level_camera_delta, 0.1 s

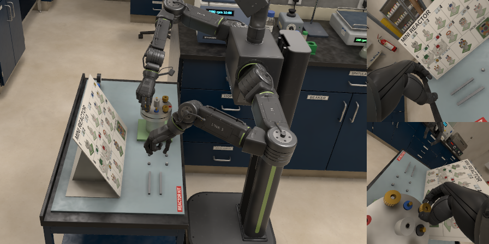R -65 979 1492, -1 100 0, -29 0 -96, 18, tips 14 22 104, 20 52 105, 5 54 105, -8 34 52, -17 33 47. L -9 940 1163, 0 100 0, 100 0 4, 33, tips 12 -17 104, 20 -62 106, 5 -62 105, -8 -34 55, -18 -33 50. Base. Camera 1146, 5 57 82, 100 -8 0

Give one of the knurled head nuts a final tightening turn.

R500500500501523500485t500520493i498490497m500489495r500500498l500500498 L500500500500500500499t500500500i500500500m500500500l500500500 B500500500
